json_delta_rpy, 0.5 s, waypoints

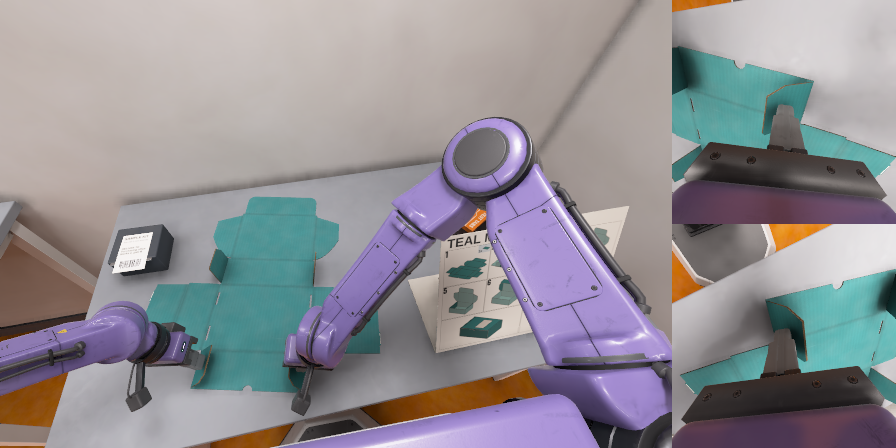R 275 38 61, 5 26 -97, 17 95 26, 0. L 313 258 61, -5 -25 -97, 17 95 -26, 0. Base. Head -9 53. Camera 122 -11 740, 60 -9 -80, -16 -99 0

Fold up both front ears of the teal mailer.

{"right": {"position": {"x": 6.8, "y": 34.1, "z": -39.2}, "rotation": {"roll": -3.1, "pitch": 0.6, "yaw": 0.0}}, "left": {"position": {"x": -6.5, "y": -36.1, "z": -38.9}, "rotation": {"roll": 3.0, "pitch": -0.7, "yaw": 0.0}}, "base": {"forward": -0.1, "left": 0.0, "turn_left": 0.0}}
